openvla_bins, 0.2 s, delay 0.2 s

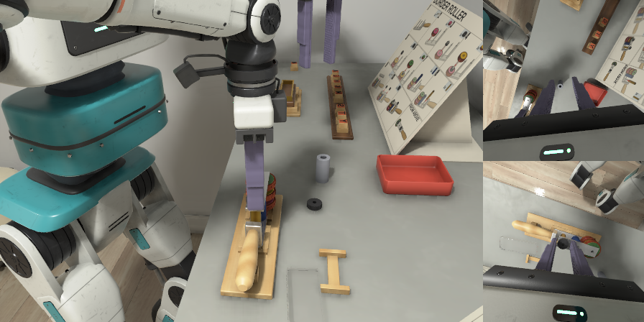R 20 49 634, 4 86 50, -2 -50 87, 33. L 142 -192 786, 4 87 50, 91 -24 33, 42. Base. Camera 1272, -4 -87 -50

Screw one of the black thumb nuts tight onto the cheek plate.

128 129 128 124 49 82 66 128 128 128 128 128 128 84 128 128 128
